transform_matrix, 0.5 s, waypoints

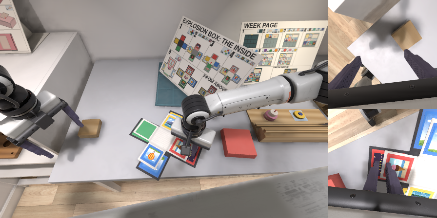R 318 -147 17, -6 -8 -99, 62 78 -11, 18. L 401 281 118, 0 0 -100, 79 -62 0, 114. Base. Head -10 54. Camera 142 -12 565, 58 -10 -81, -17 -99 0
right matrix: -0.784 0.618 -0.063 0.318 0.621 0.779 -0.084 -0.147 -0.002 -0.105 -0.994 0.017; gripper: 0.018
left matrix: 0.618 0.786 0.002 0.401 0.786 -0.618 0.001 0.281 0.002 0.001 -1.000 0.118; gripper: 0.114
base: 0.000 0.000 0.000
head: -0.173 0.941

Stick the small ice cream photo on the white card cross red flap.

right matrix: -0.784 0.618 -0.061 0.315 0.621 0.779 -0.081 -0.151 -0.002 -0.101 -0.995 0.014; gripper: 0.023
left matrix: 0.618 0.787 0.001 0.401 0.787 -0.618 0.001 0.280 0.001 0.000 -1.000 0.118
head: -0.173 0.940
